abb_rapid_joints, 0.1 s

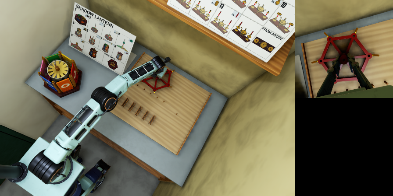R joints 3 76 -26 35 32 57 -21, 799 -129 50, 30 0 -96, 0 -100 0, 27. Torso joints 377. Base. Camera 156 -275 1321, 34 9 -93, 53 -84 12
MoveAbsJ [3.2,75.7,-25.5,34.7,32.0,56.5,-21.0], vmax, fine, tool0;
g_MoveTo 27.0;
Set_torso [377.5];
Set_base [0.0,0.0,0.0];

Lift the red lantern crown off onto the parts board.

MoveAbsJ [3.1,75.5,-25.3,36.0,32.2,55.1,-21.5], vmax, fine, tool0;
g_MoveTo 0.0;
Set_base [0.0,-0.1,0.0];
